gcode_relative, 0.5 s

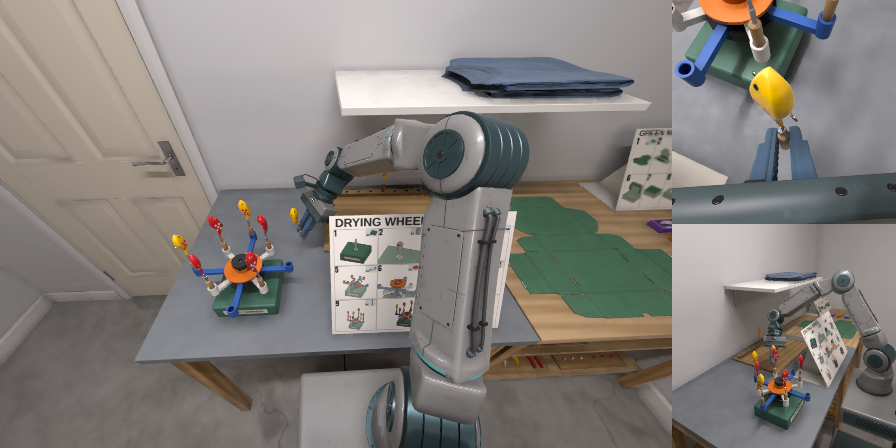R 502 218 117, -22 51 -83, 89 45 4, 11. Base. Camera 6 146 616, 72 -4 -69, -5 -100 0

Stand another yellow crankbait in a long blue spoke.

G91 G1 X-92.8 Y17.1 Z51.7 A5.6 B4.5 C20.2 S6.6
